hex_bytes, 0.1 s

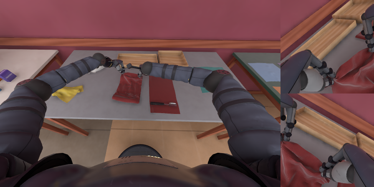R -2 507 530, -18 98 12, 7 -11 99, 0, tips 15 42 126, 25 48 125, 6 53 126, -10 41 60, -21 40 54. L -140 501 569, 22 98 3, -40 12 -91, 0, tips 15 -39 126, 26 -50 125, 7 -52 126, -10 -41 60, -21 -41 54. Base. Head 0 54. Camera 584, 0 81 58, 100 0 0

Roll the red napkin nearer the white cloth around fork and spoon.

80F7CE7B27D97F87F0FFF80080080080080080080080080080080080080080080082583D79F82D7F9803FFF800800800800800800800800800800800800800800800800800800800800
